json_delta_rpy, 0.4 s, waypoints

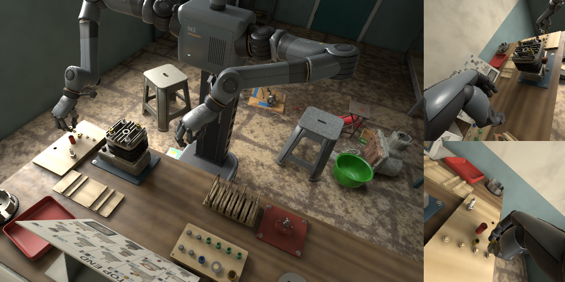R 540 -412 47, 0 0 -100, 98 -17 0, 4, tips 17 37 123, 24 56 125, 6 58 124, -13 41 58. L 505 144 243, 0 0 -100, -83 56 0, 47, tips 17 -15 124, 26 -78 125, 6 -78 125, -13 -40 66. Base. Camera 1014 399 832, -65 -24 -72, -43 90 9

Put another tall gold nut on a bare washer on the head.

{"right": {"position": {"x": -3.4, "y": 20.5, "z": 37.7}, "rotation": {"roll": -0.3, "pitch": 0.3, "yaw": 16.4}, "grip": 0.00, "thumb": {"thumb_x": 1.6, "thumb_y": 11.7, "thumb_z": -4.0}, "index": {"index_x": -0.5, "index_y": -6.7, "index_z": -2.5}, "middle": {"middle_x": 0.0, "middle_y": -4.9, "middle_z": -2.2}, "ring": {"ring_x": 0.1, "ring_y": 0.5, "ring_z": -1.0}}, "left": {"position": {"x": -0.3, "y": -0.1, "z": 0.3}, "thumb": {"thumb_x": -0.1, "thumb_y": -0.1, "thumb_z": 0.0}, "index": {"index_x": -0.1, "index_y": -0.7, "index_z": 0.1}, "middle": {"middle_x": 0.0, "middle_y": -0.3, "middle_z": 0.0}, "ring": {"ring_x": -0.3, "ring_y": 0.1, "ring_z": -0.7}}}
